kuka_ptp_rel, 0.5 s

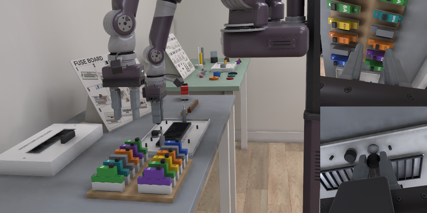R joints -38 62 22 78 0 19 31, 390 74 58, 0 0 -100, 14 -99 0, 23. L joints 50 34 28 99 0 20 -132, 300 471 180, 0 0 -100, 99 14 0, 37. Torso joints 846. Base. Camera -179 1367 427, 39 -89 -22, -92 -38 -6

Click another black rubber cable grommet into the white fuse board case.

R: PTP_REL {A1 -0.22, A2 2.36, A3 -0.10, A4 -1.88, A5 -0.01, A6 -0.39, A7 0.23}
R: GRIP(0.0)
